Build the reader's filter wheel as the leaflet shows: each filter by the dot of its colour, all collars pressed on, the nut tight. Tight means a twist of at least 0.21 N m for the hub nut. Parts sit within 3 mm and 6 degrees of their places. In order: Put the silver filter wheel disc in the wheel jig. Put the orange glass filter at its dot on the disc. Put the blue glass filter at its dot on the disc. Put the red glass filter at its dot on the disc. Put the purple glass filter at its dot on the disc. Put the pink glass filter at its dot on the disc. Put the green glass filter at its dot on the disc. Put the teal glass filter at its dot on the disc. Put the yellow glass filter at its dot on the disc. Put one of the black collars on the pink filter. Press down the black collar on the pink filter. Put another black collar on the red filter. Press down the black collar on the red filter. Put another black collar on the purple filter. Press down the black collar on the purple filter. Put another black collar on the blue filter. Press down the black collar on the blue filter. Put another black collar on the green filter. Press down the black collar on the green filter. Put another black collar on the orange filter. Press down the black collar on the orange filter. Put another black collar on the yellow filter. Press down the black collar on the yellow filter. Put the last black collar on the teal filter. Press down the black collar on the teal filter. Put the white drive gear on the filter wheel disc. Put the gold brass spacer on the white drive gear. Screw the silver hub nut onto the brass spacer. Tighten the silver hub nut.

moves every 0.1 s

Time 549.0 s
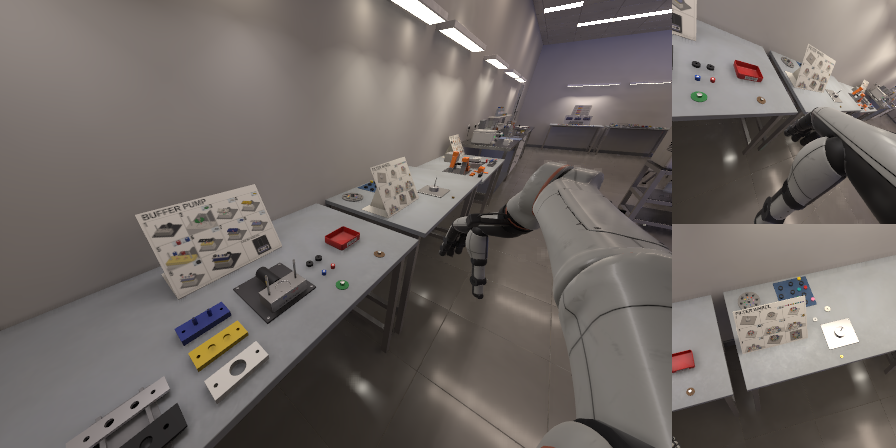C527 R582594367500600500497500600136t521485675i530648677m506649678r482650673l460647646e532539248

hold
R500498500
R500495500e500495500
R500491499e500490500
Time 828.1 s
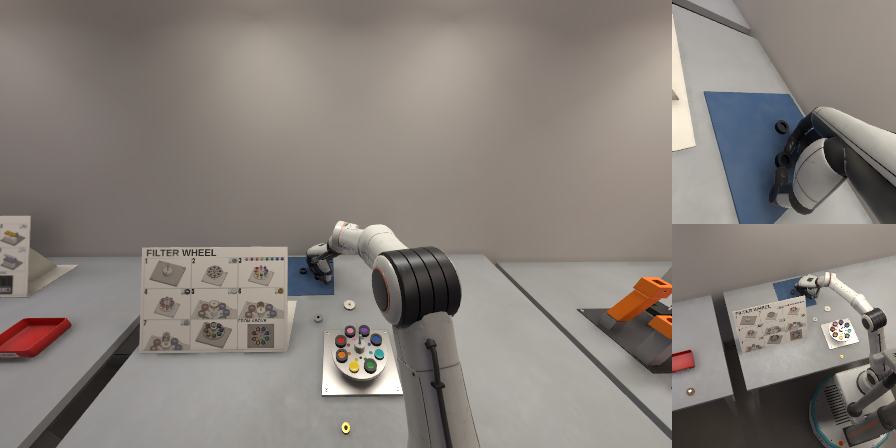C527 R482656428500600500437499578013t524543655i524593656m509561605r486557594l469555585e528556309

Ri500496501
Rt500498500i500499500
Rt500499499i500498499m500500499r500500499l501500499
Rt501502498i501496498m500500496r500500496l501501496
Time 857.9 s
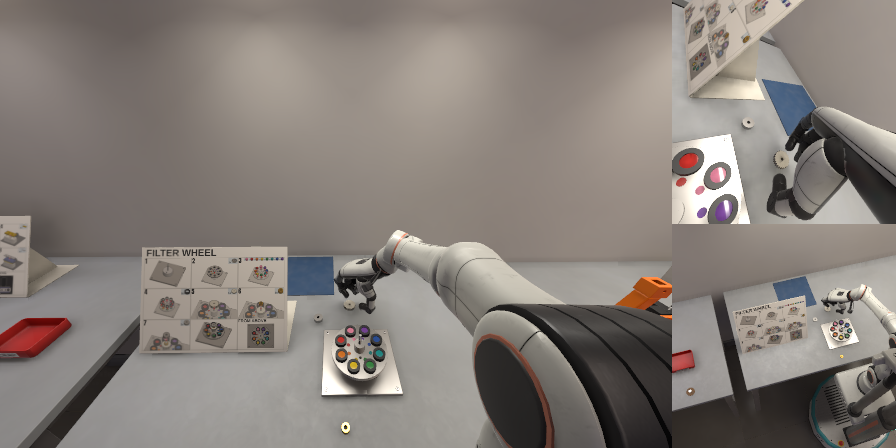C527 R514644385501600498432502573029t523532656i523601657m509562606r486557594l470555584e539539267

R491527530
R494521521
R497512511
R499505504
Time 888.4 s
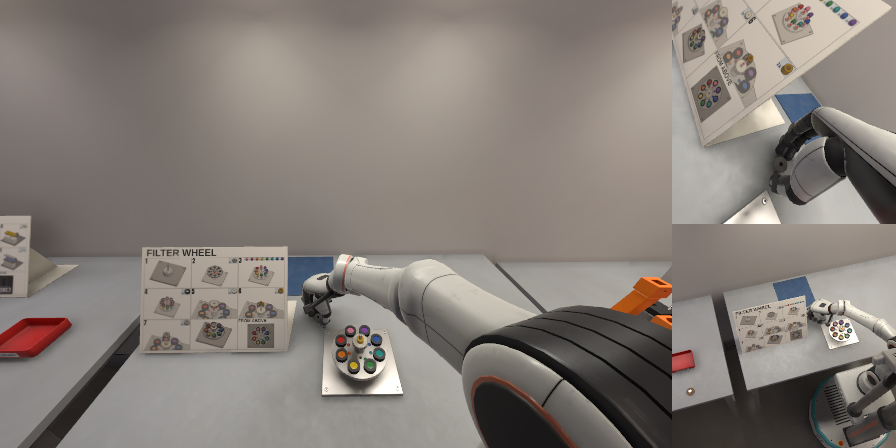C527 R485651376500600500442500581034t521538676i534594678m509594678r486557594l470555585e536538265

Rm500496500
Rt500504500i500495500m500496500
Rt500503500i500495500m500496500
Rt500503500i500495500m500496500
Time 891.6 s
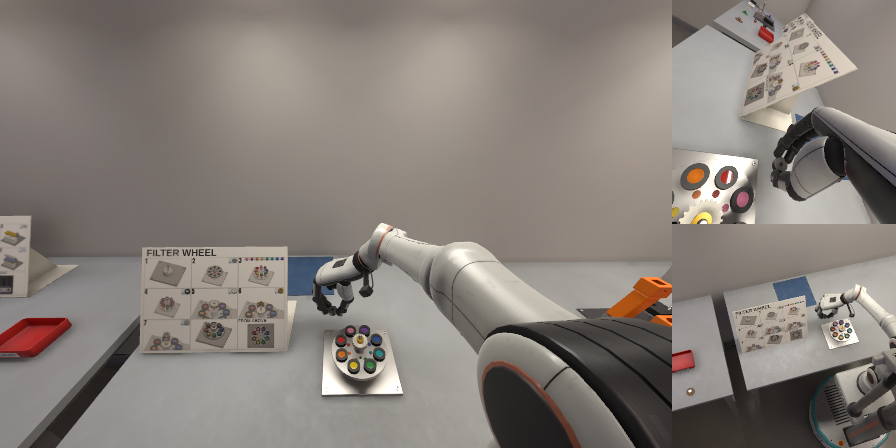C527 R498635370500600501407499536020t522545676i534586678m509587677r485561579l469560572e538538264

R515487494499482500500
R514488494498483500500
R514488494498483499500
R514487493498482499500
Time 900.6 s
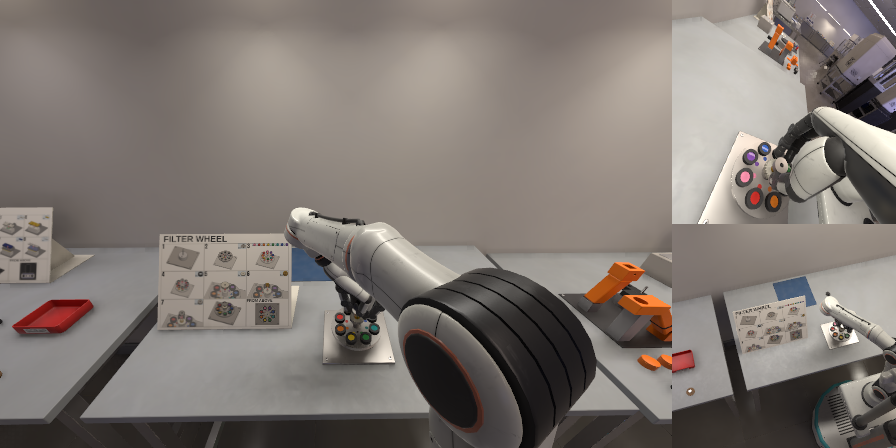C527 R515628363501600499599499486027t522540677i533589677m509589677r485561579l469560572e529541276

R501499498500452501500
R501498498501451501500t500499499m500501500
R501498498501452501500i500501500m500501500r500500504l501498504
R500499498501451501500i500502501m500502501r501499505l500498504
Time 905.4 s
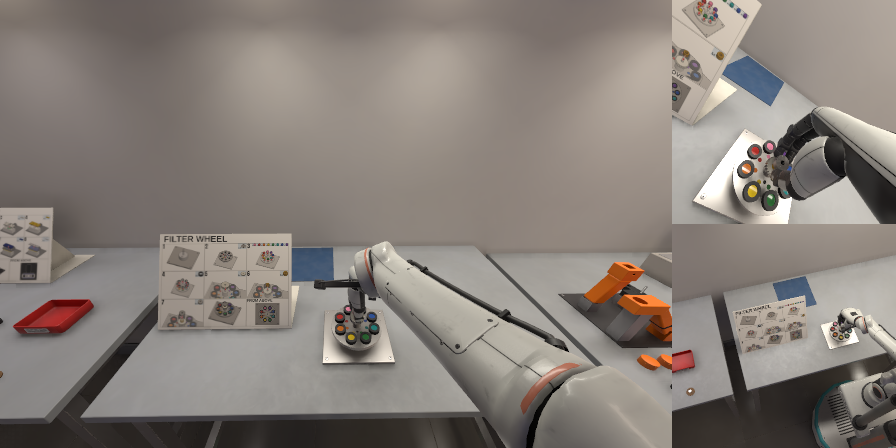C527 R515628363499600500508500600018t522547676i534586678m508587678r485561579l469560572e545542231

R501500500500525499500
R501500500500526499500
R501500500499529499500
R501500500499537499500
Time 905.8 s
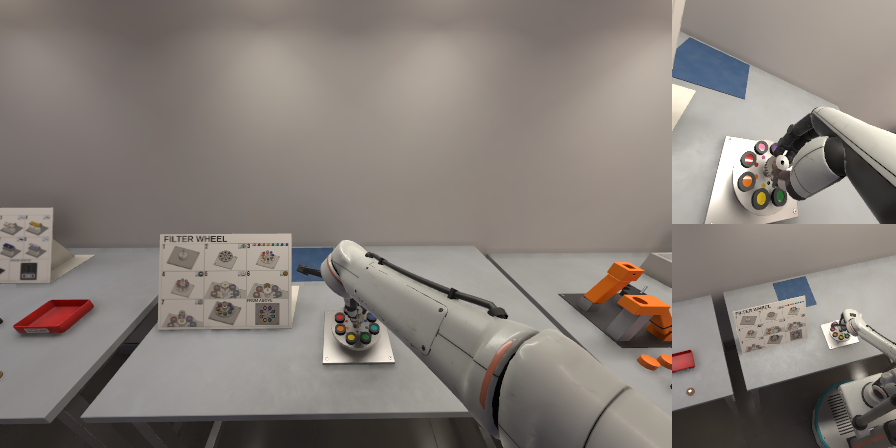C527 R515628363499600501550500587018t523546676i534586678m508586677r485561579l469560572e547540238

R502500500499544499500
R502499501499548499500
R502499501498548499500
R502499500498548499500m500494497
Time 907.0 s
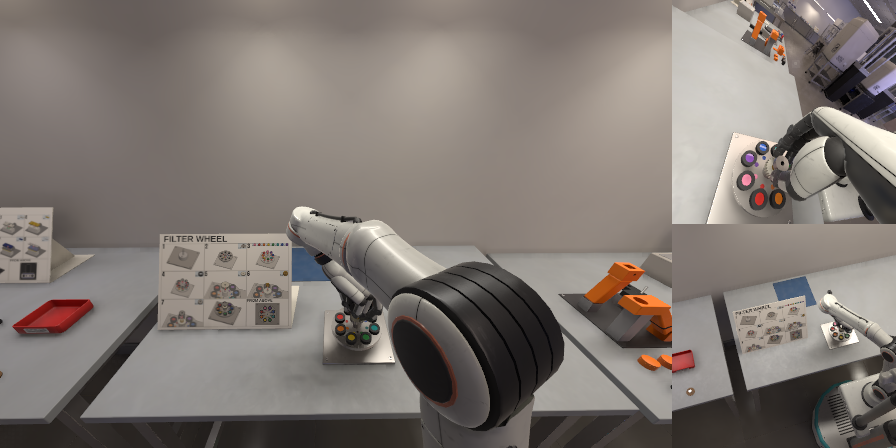C527 R515629363501600500593499463019t522545676i534585677m508585677r485561579l469560572e527542280

R502498499499500501500t500500499i500501500m500501500
R502498499499492500500t500499500
R502499499500475501500t500499500i500502500m500502500
R502499499500460501500t500499500i500503500m500502500
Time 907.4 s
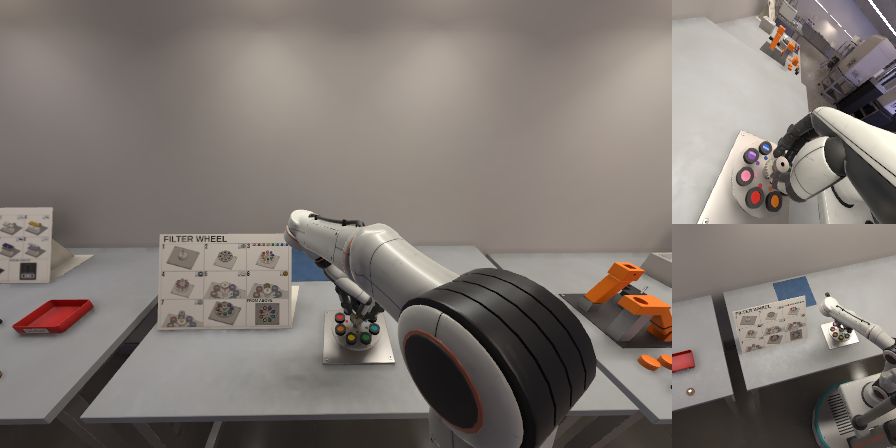C527 R515629363500600499599499486024t522542677i534587677m508587677r485561579l469560572e529541276

R501499498500453501500t500498500i500504500m500504500
R501499498500451501500t499498499i500504500
R501499498501451501500i500502500
R500499498501452501500t499500500i500502500m500502500r500499502l500500503
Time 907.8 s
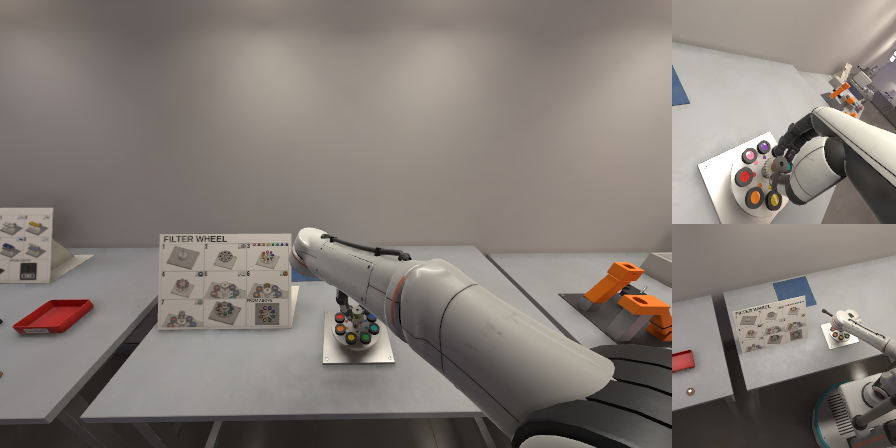C527 R515629363501600498582500557030t522539676i534591677m508591677r485561579l469560573e539538256

R500499499501452502500i500502500m500502500r500497509l501497507
R501499499501453502500r501498506l501495506
R501498499502461502500r500498509l501497507
R500498499502470502500r500499507l500501504
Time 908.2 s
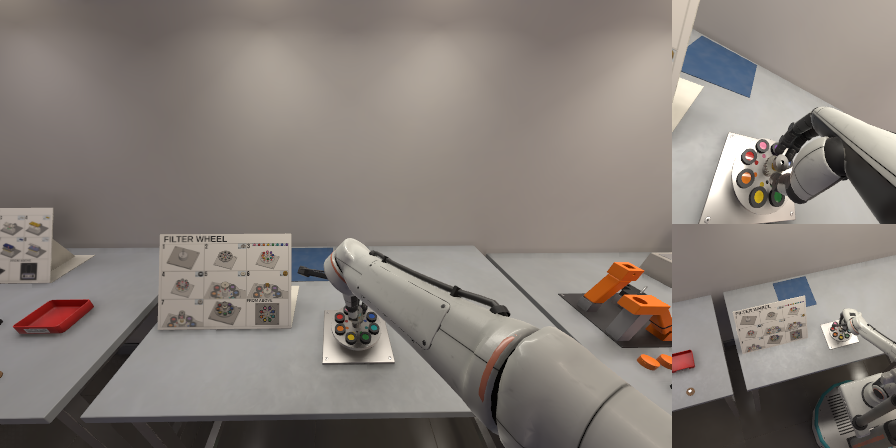C527 R515629363501600498532502595031t521540677i534593677m508593678r486558589l469555581e547540238

R500499499502473501500m501501500l501501504
R501499500502475501500
R502499500501477502500r500500501
R501499501501479502500l500499501
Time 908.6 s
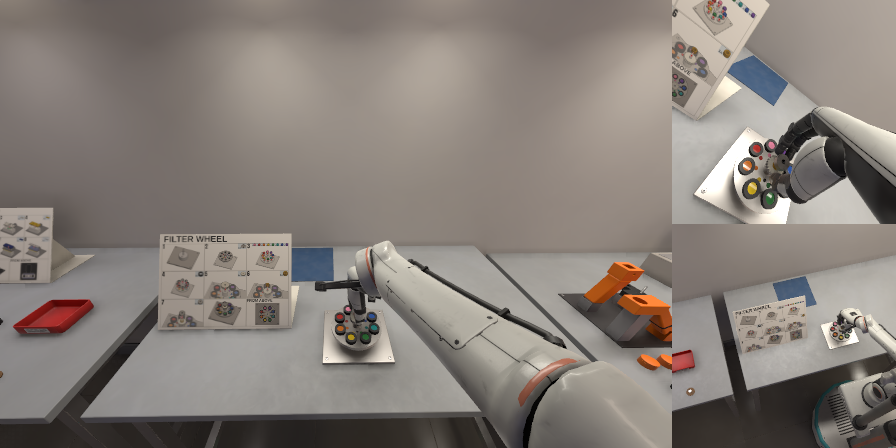C527 R515629362501600499495501600032t521540677i534593677m509594678r486557593l470556584e545542232

R501498501501480501500
R501498501501480501500
R501499501501480502500
R501499501500480502500
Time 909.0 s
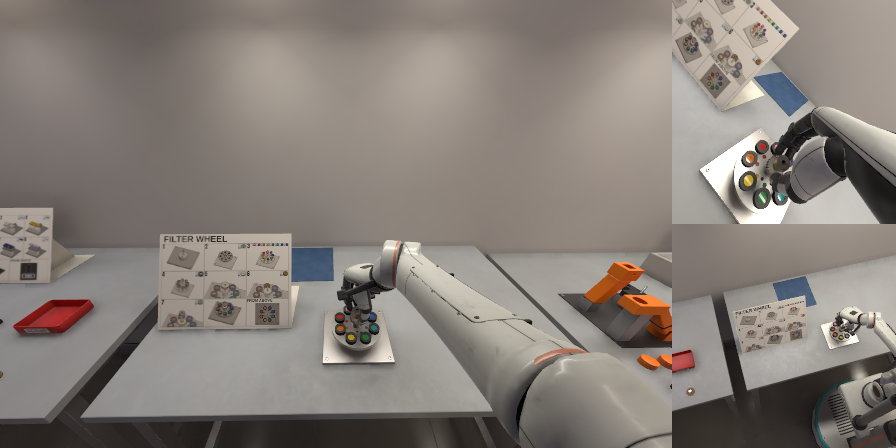C527 R515629362501600499464501593032t521540677i534593677m509594678r486557593l469555584e541541233

R501499501500479501500
R501499501501479501500
R501499501500479502500
R501498501500476502500
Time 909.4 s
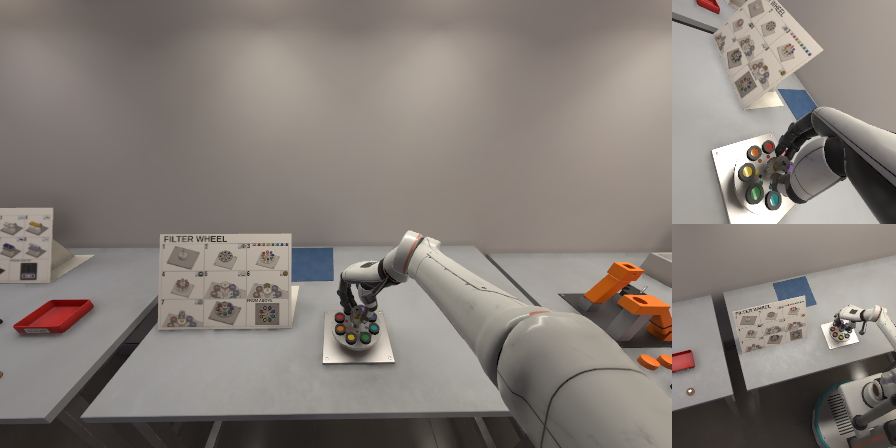C527 R515629362500600500435500576032t521540677i534593677m509594678r486557593l469555584e538540239

R501499501500472501500
R501499501500470501500
R502499502499467501500
R501500501499462501500
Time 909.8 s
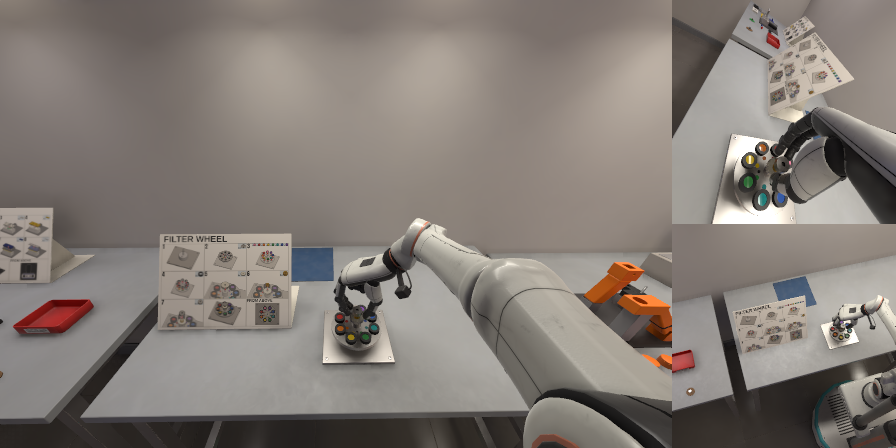C527 R515628362500600500407500536032t521540677i534593677m509594678r486557593l469555584e538538253

R501500501499457501500t500505500i500497500m500496500
R501499501499454501500
R501500502498462501500m500496500
R500501502498479500500t500499500i500497501m500496501
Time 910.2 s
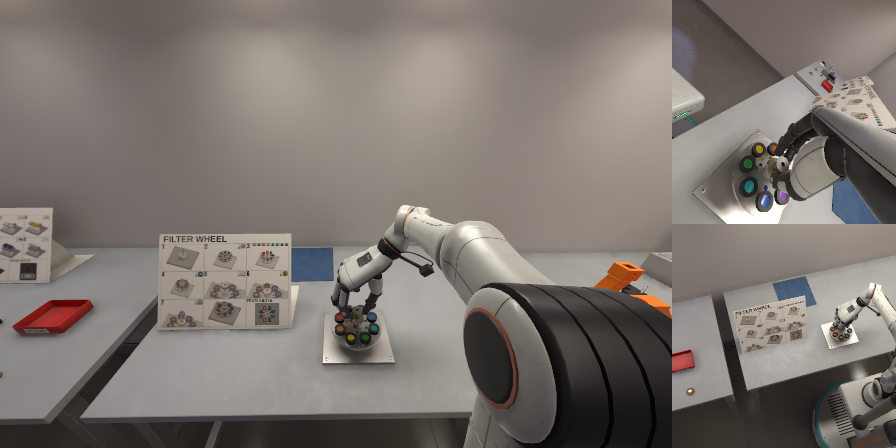C527 R515629362499600500402500478025t521543677i534590677m509589678r486557593l469555584e540539273

Ri500497501m500496501
R500499500499502500500i500496500m500495500
R501499499499515500500i499494500m500499500
R501500499500533500500i499494500
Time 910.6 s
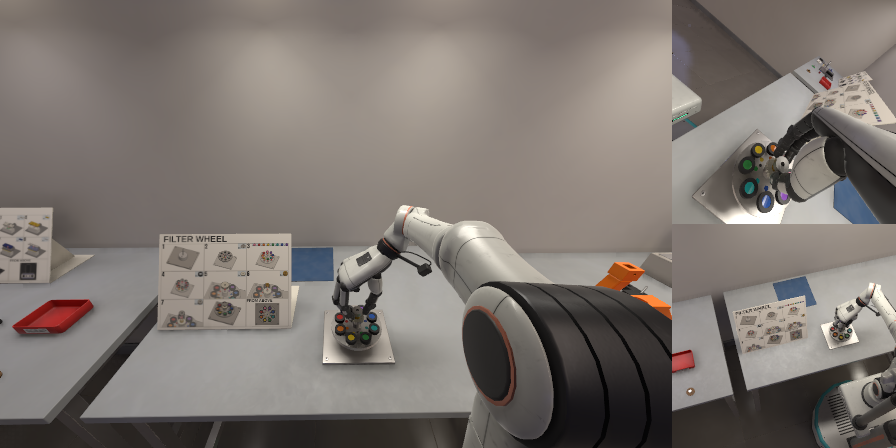C527 R515629363500600498400500492024t521541677i534586679m509587679r486557593l469555584e540540273

R501500499501544500500t501507498i499497499m499496498l501500500
R502499499501544500500t502519495i498493497m499490496r500500497l501501497
R502499499502541500500t503529491i498489495m499484493r500500496l501501496
R501498499502537499500t503530490i498486495m499483492r500500496
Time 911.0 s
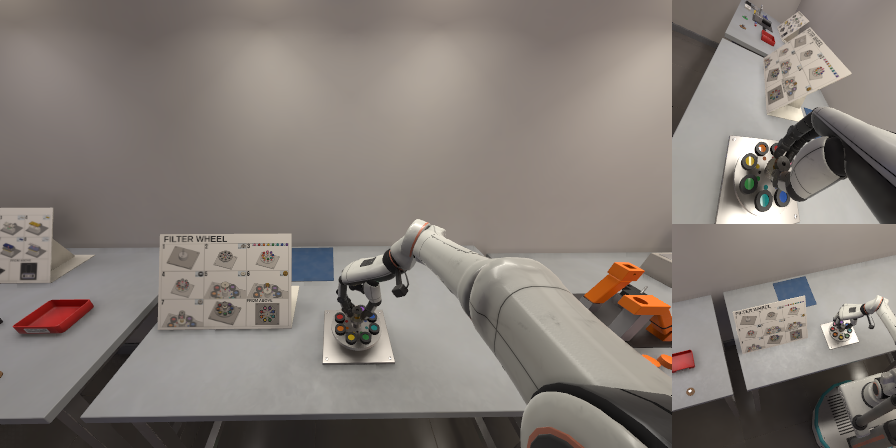C527 R515629363499600498416501554019t522545676i533584678m509587678r486557590l470556581e538538253

R501498499502533499500t502529490i498486495m499482492r500500496l501501496
R502498500503531499500r500500496
R502498499502527499500r500501496l501501497
R502498499502523499500r500501496l500501497
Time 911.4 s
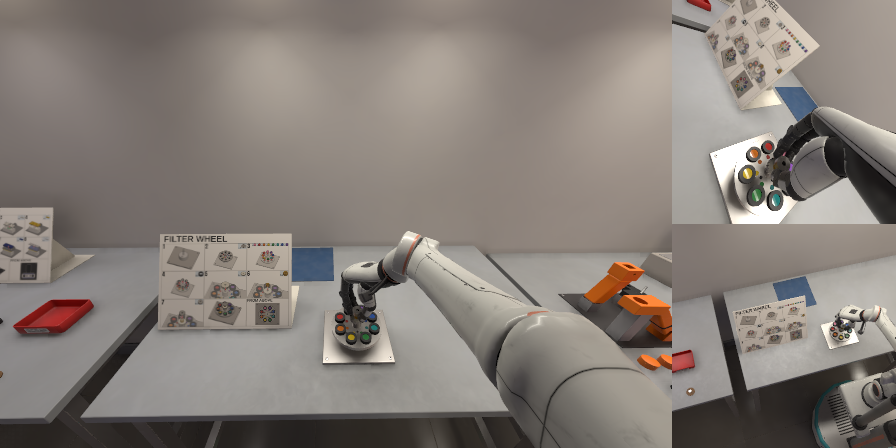C527 R515629363499600498443501582018t522546676i534584678m509587678r486557586l470557578e539540239

R502499499502522499500
R502499499501521499500r500501496l500501497
R502498499501520499500
R502498499501521499500t502527491m499481492r499501497l500501497
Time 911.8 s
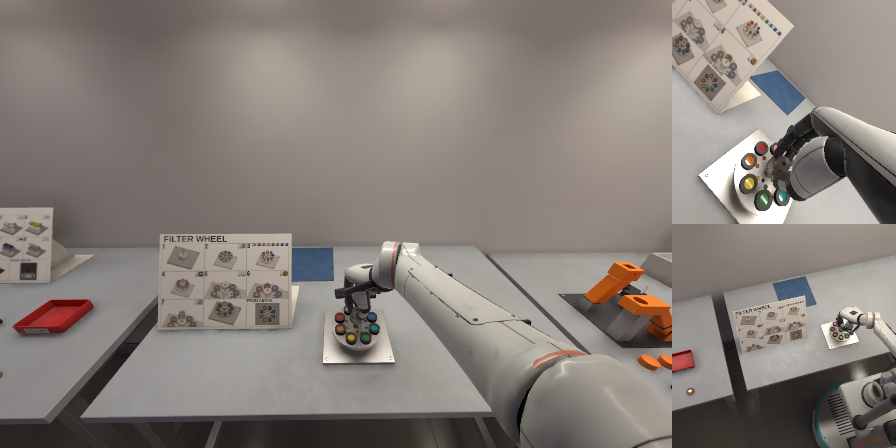C527 R515629363499600499476500597018t522546676i534584678m509587679r486559582l469559574e542542232

R502499499501521499500
R502499499500520499500r499502498
R502499499500520499500
R502499499500522499500
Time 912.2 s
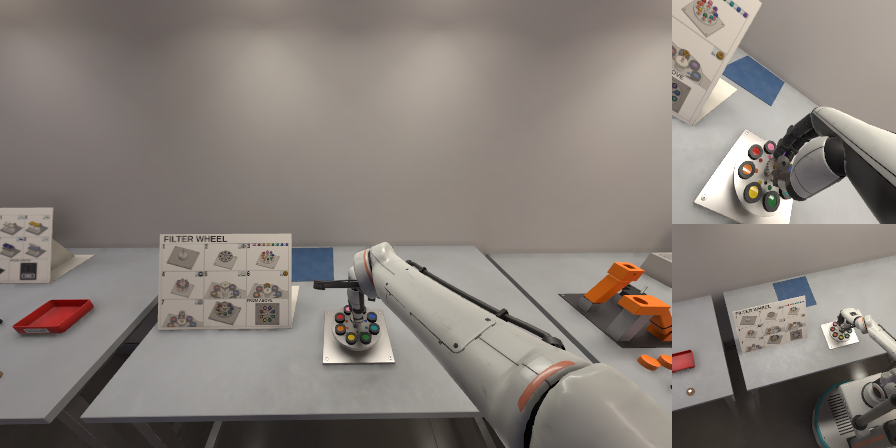C527 R515629363499600500508500600018t522546676i534584678m510587679r485560580l469559572e545542232

R502499499500525499500
R502499499500526498500
R503498499499528498500
R503498499499537499500t500527490m498481491r500501499
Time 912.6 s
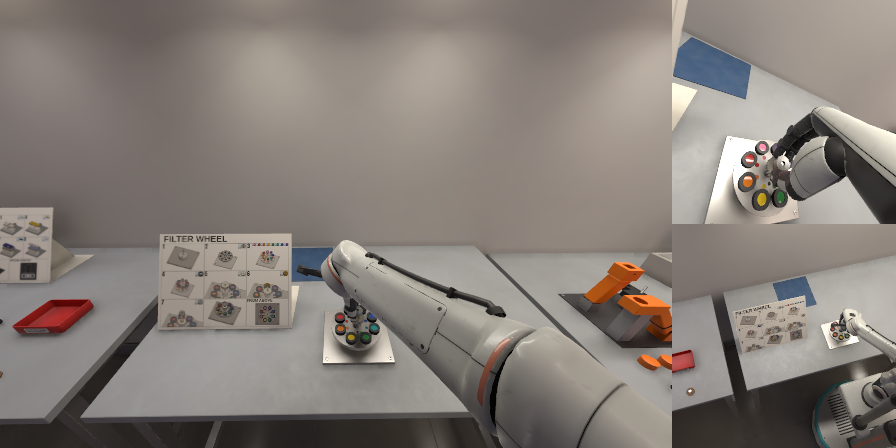C527 R515629363499600500549500587018t523546676i534584678m510586679r485560580l469559572e547540238

R503498499499545499500
R502498499499548498500
R502498499499549498500
R502497498499548499500
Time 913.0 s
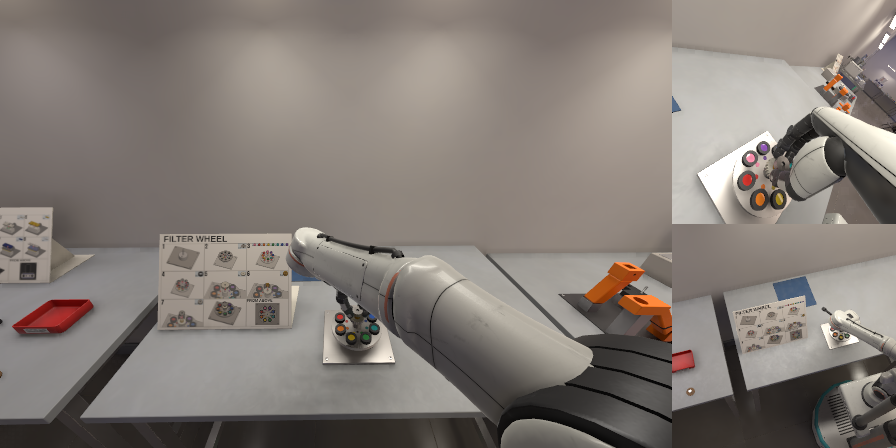C527 R515629363500600501595500532018t523545676i534584678m509586678r486561579l469559572e538538258

R502497498498548499500
R502497498498548500500
R502497498498542500500t498529490i497487495m499483492
R502497498498524500500
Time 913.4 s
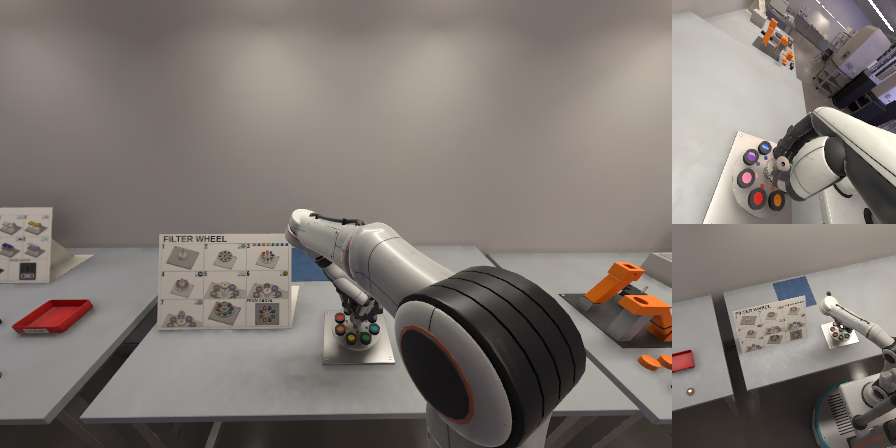C528 R515629363501600500594500467018t522545676i534583678m509586678r486561579l469559572e528541277

R501497498499507500500
hold
hold
R501497497499502500500t499519494i499492497m499488495
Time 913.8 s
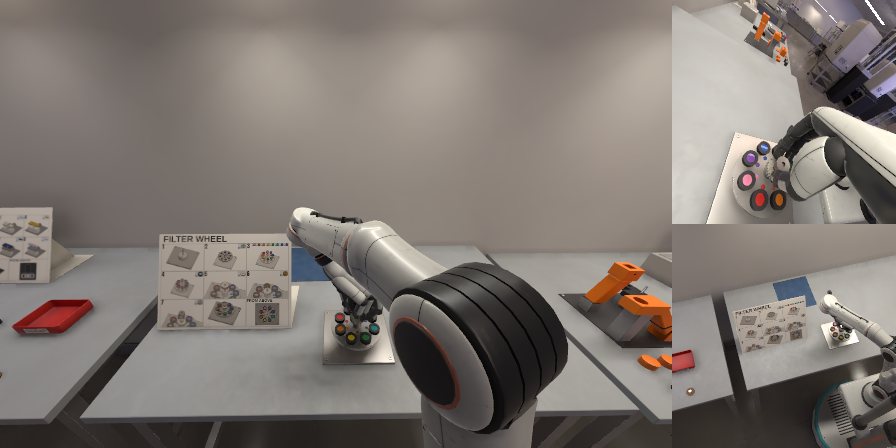C527 R515629363501600500594499465018t522544676i534583677m510586678r486561579l469559572e528542279

R501497497499504500500t500505499i500498499m500497499
R501497498500501500500t500499500i500501500m500501500
R501497498500493501500t500499500i499502500m500501500
R501498498500476501500t500499499i499502500m500502499
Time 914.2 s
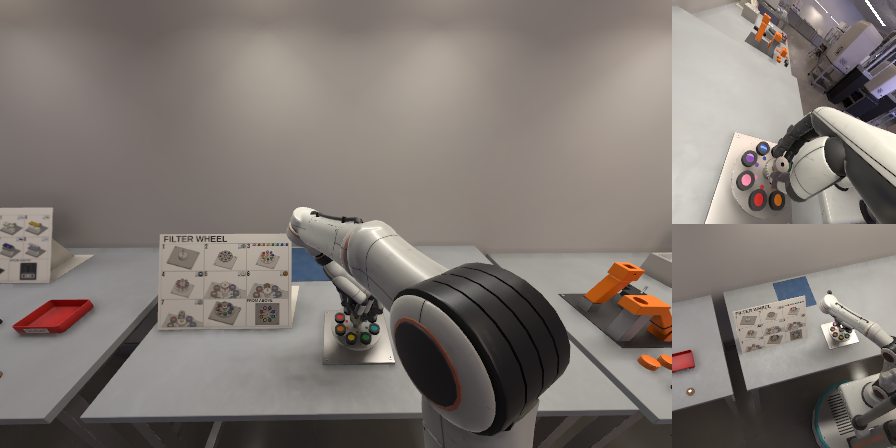C527 R515629363500600499595500470023t522541677i534585678m510587679r486561579l469559572e528542279

R501499498500460501500t499499500i500502500m500503500
R501499498500452500500t499496500i500508500m500507500r500499502l500499502
R501499499501451500500t499496500i500508500r501495505l501496504
R500499499501451501500t500498500m499503499r500497509l501497507
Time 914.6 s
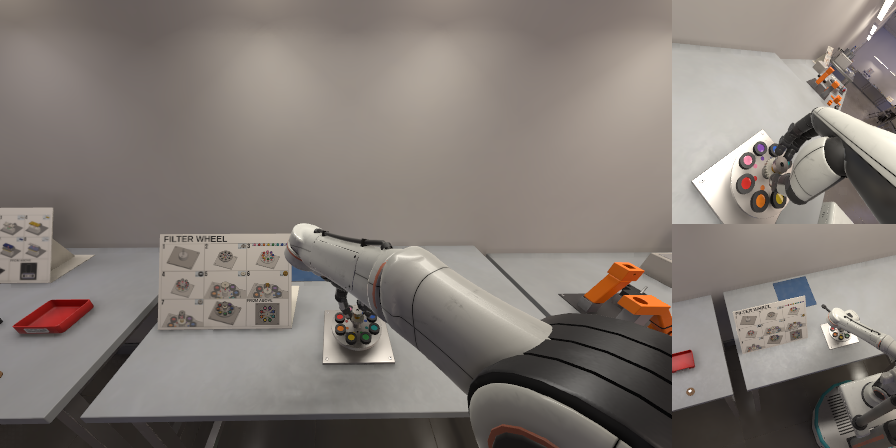C527 R515629363501600499592500539034t521538677i534593678m510594679r486557583l469557575e536538262

R500499498501451501500t500501500i500502500r500499505l501499505
R501499498501450501500r500500504l501500503
R500499499501453501500i500499500r500500503l500501504
R500498499502461501500
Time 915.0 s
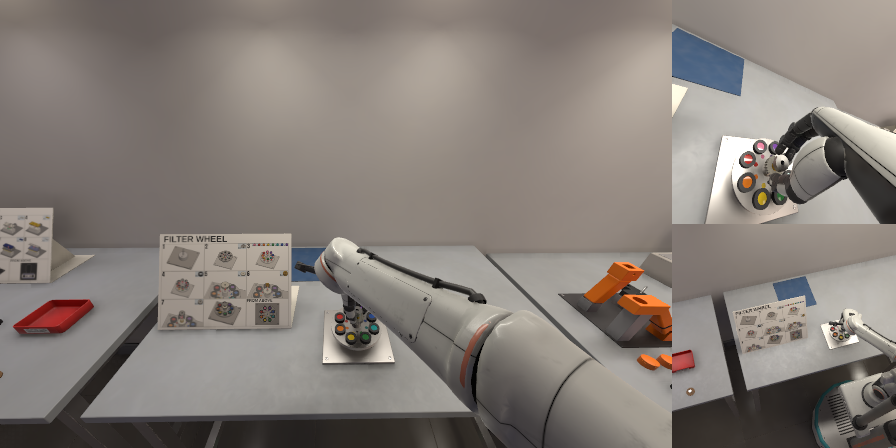C527 R515629363501600498549501587033t522539677i534594678m509593678r486557588l470556580e546540242

R501498499502470502500r500500503l500500504
R501499499501474502500r500500503
R501499500501475501500r500500503
R501499500502477501500l501499501
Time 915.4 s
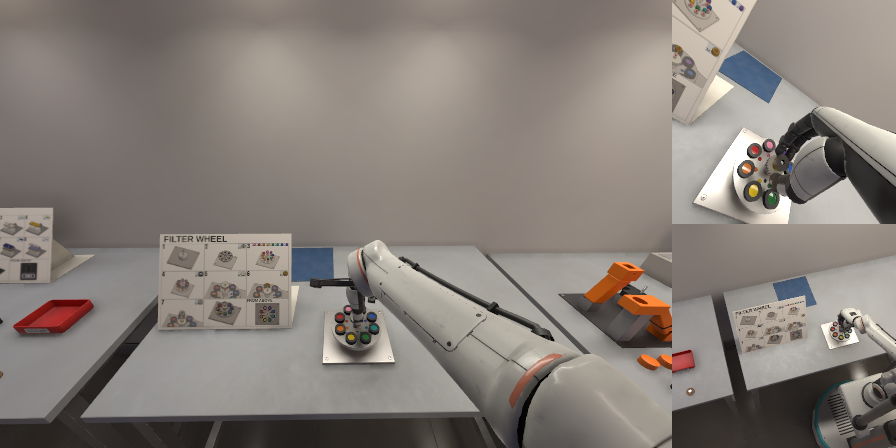C527 R515629363501600498504502600033t522539677i534593678m509593678r486557593l469556584e546542233

R501499500502479502500
R501499500501479501500r500500501
R501498501501480501500
R501499501501479501500
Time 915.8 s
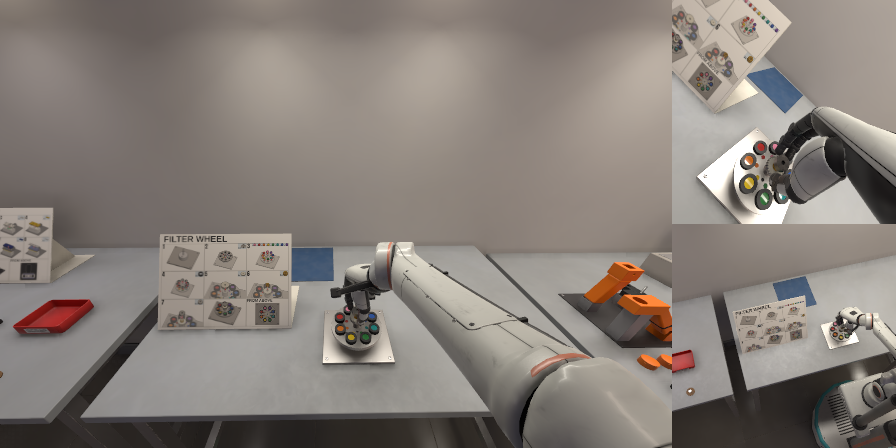C527 R515629363500600499472501596033t522539677i534593678m509593678r486557594l470555584e542542232

R501499500501479501500
R501499500500479501500
R501499501500479501500
R501500501500478501500
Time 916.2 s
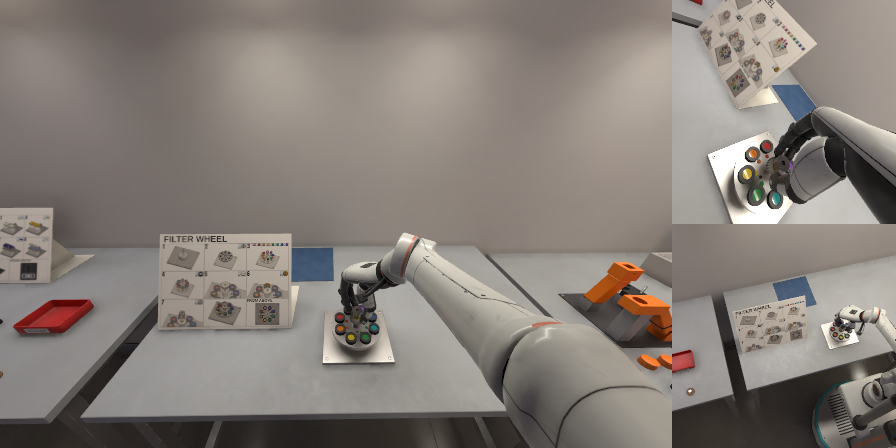C527 R515629363500600500443501582033t522539677i534593678m509593678r486557594l470555584e539540237

R501499501500474501500
R501500501500472501500
R501500501500471501500
R501500500499467501500
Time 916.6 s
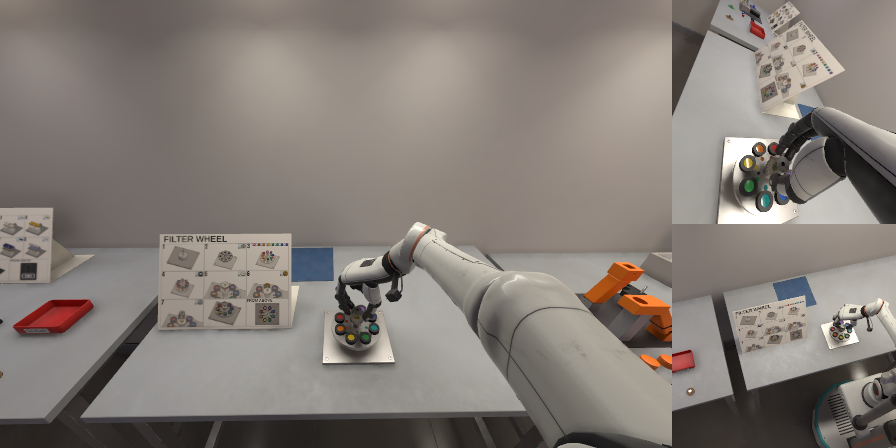C527 R515628363500600500413500550033t522539677i534593678m509593678r486557594l470555584e538538248

R501500500499461501500
R502500501499457501500t500505500i500496500m500495500
R501500501499454501500
R501500501498461500500t500505500i500496500m500495500
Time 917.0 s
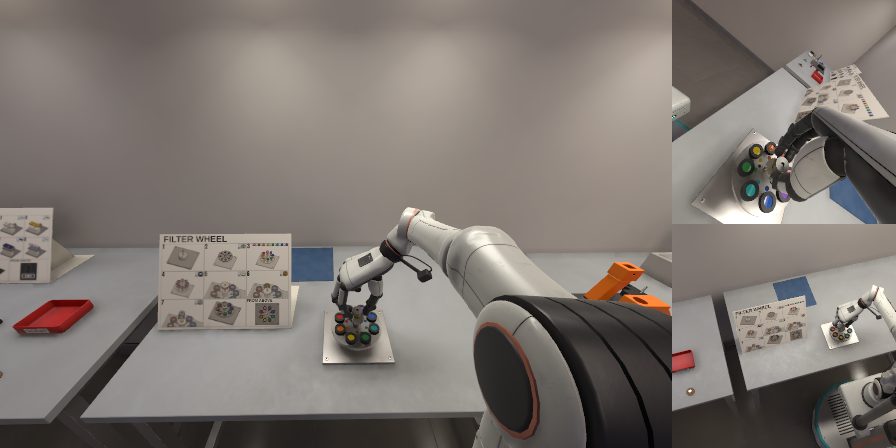C527 R515628363499600501401499487025t522542677i534590678m509589678r486557594l470555584e540539269

R500501501498479500500t499500500i500496500m500495500
R500501500i500496500m500495500
R501501499499502500500i500496500m500501500
R501500499499515500500i500496500
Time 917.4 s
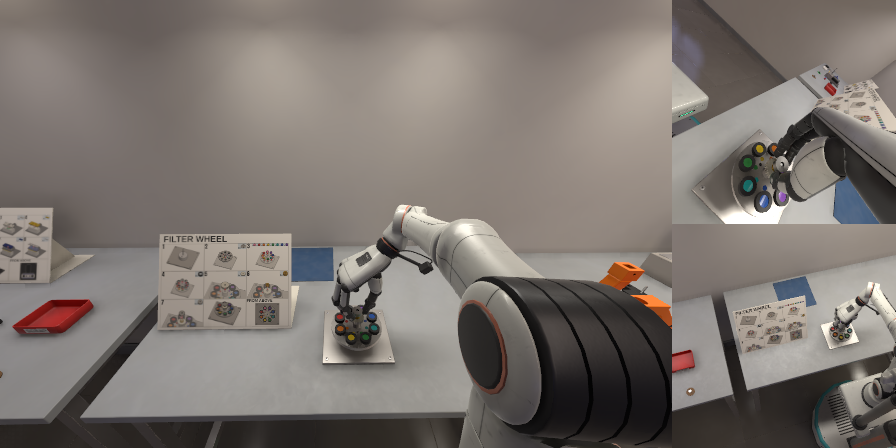C527 R515629363499600499402499480023t521542677i534586678m509587678r486557594l470555584e540540275

R501500499500533499500t501506499i500499500m500497499
R501500499500543499500t502518496i499494498m500490497r500501497l500501497
R501499499501544500500t503528491i497488495m499485494r500500496l501500496
R501499499502542500500t504531489i497485494m499485493r500500496l501501496
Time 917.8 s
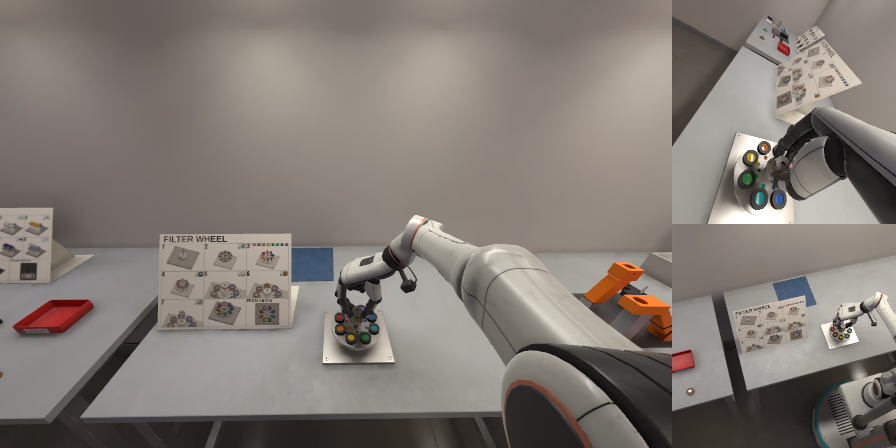C527 R515629363499600497409500541018t521545676i534585678m508585677r486557591l470556581e539538259

R501499498502537499500t503531489i497485495m499484494r500500496l501501496
R501499499502533499500r500500496
R501499499502531499500r499500496l500501497
R501499498502527499500m500485493r499501496l500501497
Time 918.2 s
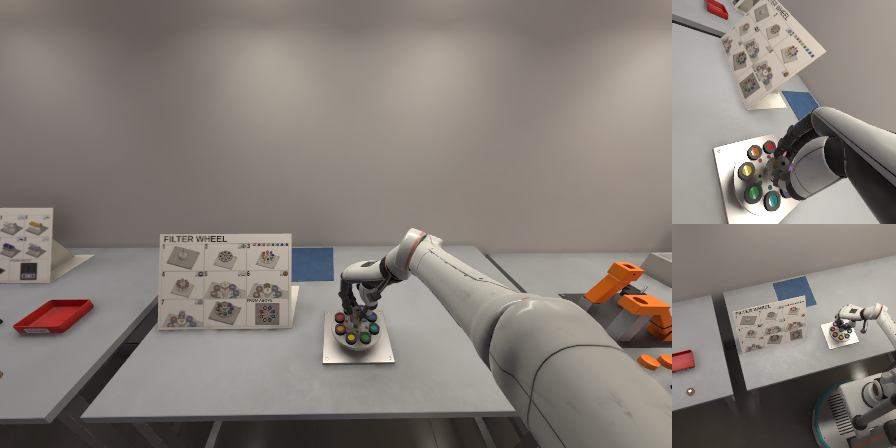C527 R515629363499600498439501579018t521546676i534585678m508585678r486557586l470557577e538539242

R501499498502524499500
R501499499501521499500r500501496l500501497
R501499499501520499500
R501500499501521499500t502529490m499484493r500501497l500501497
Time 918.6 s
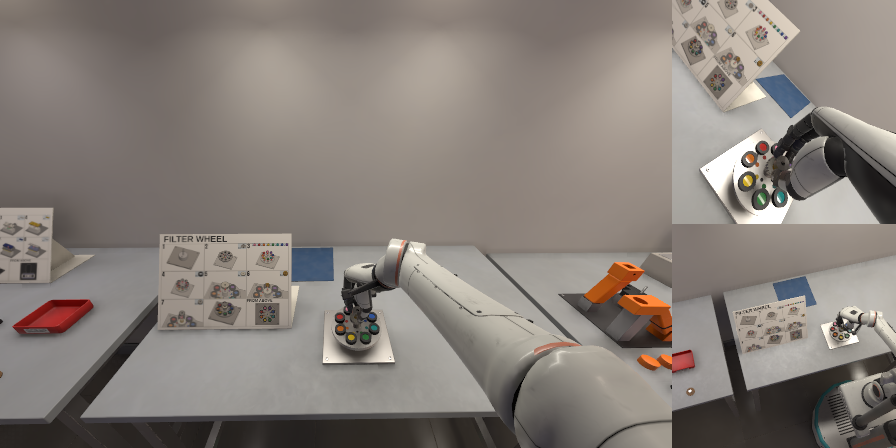C527 R515629363499600499468500595018t522546676i534585678m509585678r486558582l469559574e540541234

R501499499501521499500
R501499499500521499500r500502498
R501499499500520499500
R501499499500520499500
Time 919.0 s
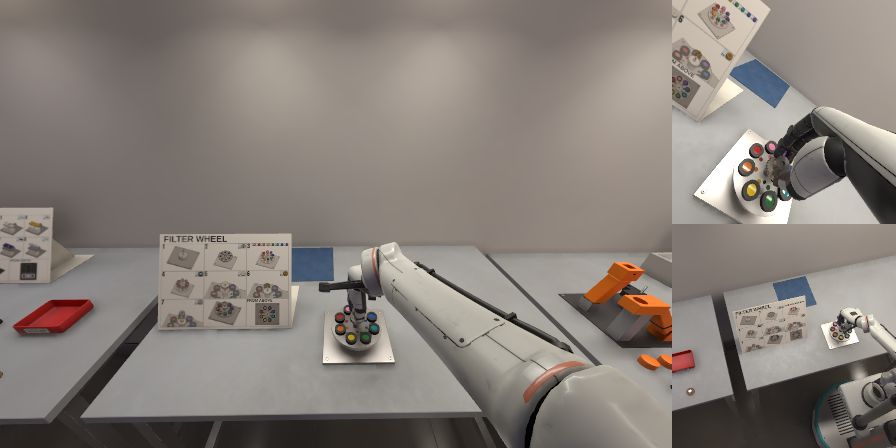C527 R515629363499600500500500600018t522546676i534585678m509585678r486560580l469559572e544542231

R501500499500522499500i497484494r499502499
R501500499500524499500
R501499499499526498500
R502499499499529498500
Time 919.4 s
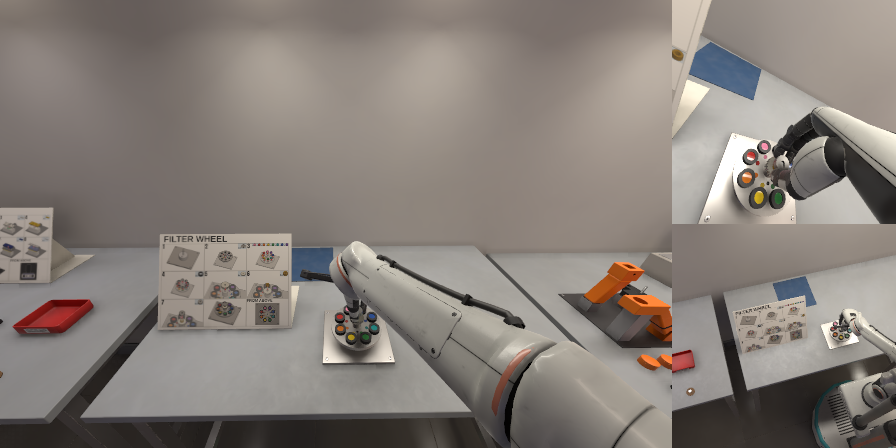C527 R515629363499600500538500593018t522546676i534585678m509585678r485561579l469559572e547541236

R502499499499537499500
R502499499499545499500
R502499500499548499500
R502498500499547499500
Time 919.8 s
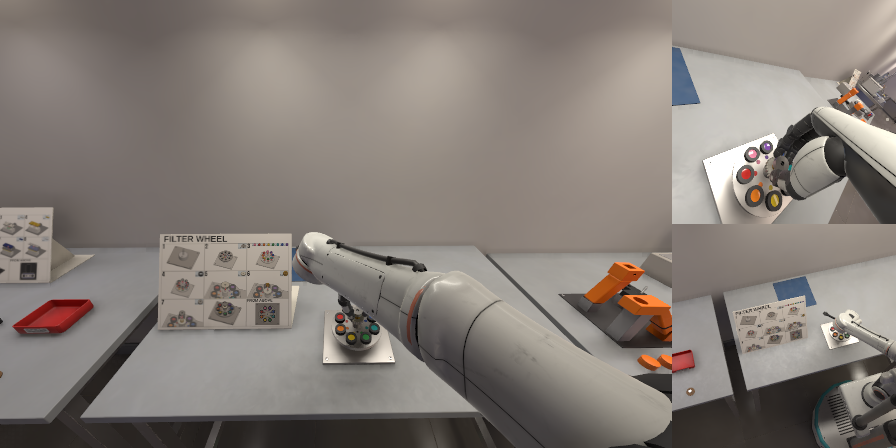C527 R515629363499600501587500549018t523545677i534585678m509583678r485561579l469559572e542538252

R502498499498548499500
R501498500498548499500t499530489i497485495
R502498500498548500500
R502498499498542500500
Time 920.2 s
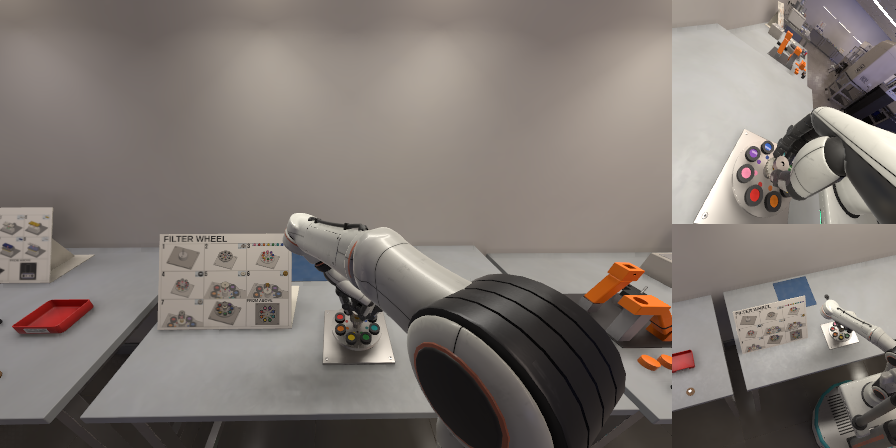C527 R515629363500600501597500478018t521545677i534584678m509584678r485561579l469559572e530540273

R502498499498524500500
hold
hold
R501497498500502501500t501528491i497488496m500487494
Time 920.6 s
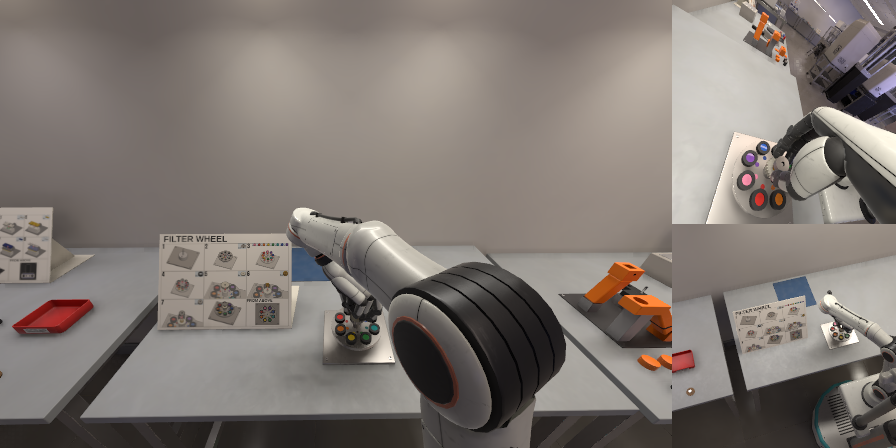C527 R515629363501600500593499464018t521545677i534584678m509584678r485561579l469559572e527542280

R501497498500504501500t500513496i499495498m500494497
R502498499499500500500t500499500i500500499m499500500
R502498499499492500500t500499500i500501500m500501500
R501498498500475501500t500499500i500502500m500502500
